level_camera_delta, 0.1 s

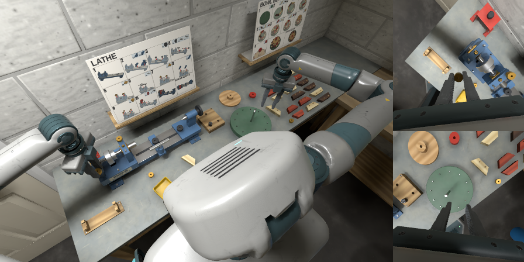R 359 730 676, 0 100 0, 97 0 -25, 40. L -356 699 310, 0 100 0, 2 0 100, 24. Base. Camera 926, 1 82 58, 100 -1 0

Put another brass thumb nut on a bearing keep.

R561509509500501500505 L480491519500486500476 B500500500
